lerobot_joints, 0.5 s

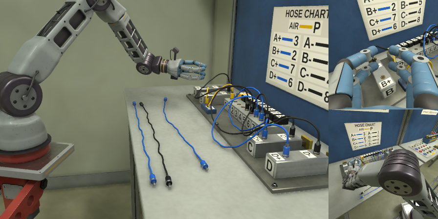R joints 31 41 101 -109 69 -118, 785 -542 159, -6 -99 -10, -99 7 -15, 20, tips 18 -18 146, 18 18 146, -18 18 147, -18 -18 146. Torso joints 330. Base. Camera -469 -620 402, 93 18 -32, 19 -98 0
{"j1.pos": 30.7, "j2.pos": 41.1, "j3.pos": 100.7, "j4.pos": -108.8, "j5.pos": 68.9, "j6.pos": -117.5, "grip.pos": 16, "thumb_x.pos": 18.4, "thumb_y.pos": -18.0, "thumb_z.pos": 146.3, "index_x.pos": 18.4, "index_y.pos": 18.1, "index_z.pos": 146.3, "middle_x.pos": -18.4, "middle_y.pos": 17.7, "middle_z.pos": 146.7, "ring_x.pos": -18.4, "ring_y.pos": -17.9, "ring_z.pos": 146.2, "t1.pos": 330.1, "forward.pos": 0.0, "left.pos": 0.0, "turn_left.pos": 0.0}

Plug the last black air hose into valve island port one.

{"j1.pos": 36.6, "j2.pos": 30.5, "j3.pos": 108.3, "j4.pos": -87.2, "j5.pos": 65.8, "j6.pos": -101.3, "grip.pos": 16, "thumb_x.pos": 18.4, "thumb_y.pos": -17.7, "thumb_z.pos": 146.2, "index_x.pos": 18.4, "index_y.pos": 18.2, "index_z.pos": 146.1, "middle_x.pos": -18.4, "middle_y.pos": 18.0, "middle_z.pos": 146.8, "ring_x.pos": -18.4, "ring_y.pos": -17.7, "ring_z.pos": 146.1, "t1.pos": 330.0, "forward.pos": 0.0, "left.pos": 0.1, "turn_left.pos": 0.0}
